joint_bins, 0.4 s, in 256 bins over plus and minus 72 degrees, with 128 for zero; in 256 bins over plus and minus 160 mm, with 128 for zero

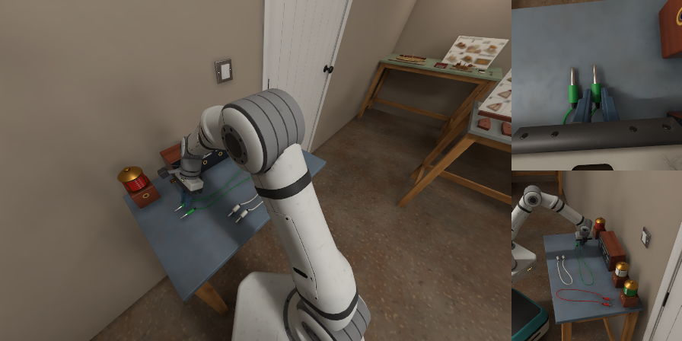R joints -46 29 100 30 56 -112, 360 447 24, -32 26 -91, 64 77 0, 14. Torso joints 380. Base. Camera 5 156 564, 71 5 -70, 7 -100 0

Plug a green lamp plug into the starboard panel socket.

128 124 125 126 134 132 1 128 128 128 128
